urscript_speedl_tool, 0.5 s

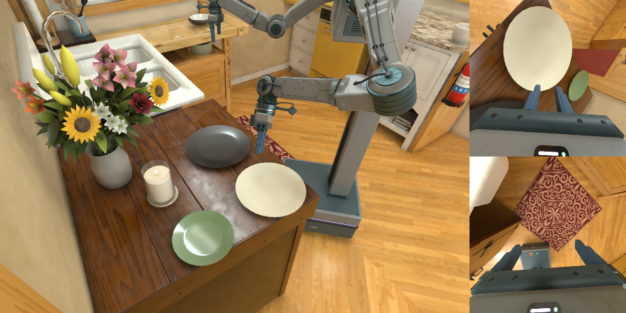R -108 563 1590, 0 100 0, 22 0 98, 110. L 78 618 691, -16 81 -56, -23 -59 -78, 30. Camera 1646, 0 68 73, 100 1 0

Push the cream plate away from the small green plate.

speedl(in_tool([0.000, 0.000, 0.000, 0.00, 0.00, 0.00]), a=5) # right
rq_move(0) # right
speedl(in_tool([0.096, 0.037, 0.121, -0.58, -0.08, 0.05]), a=5) # left
rq_move(186) # left
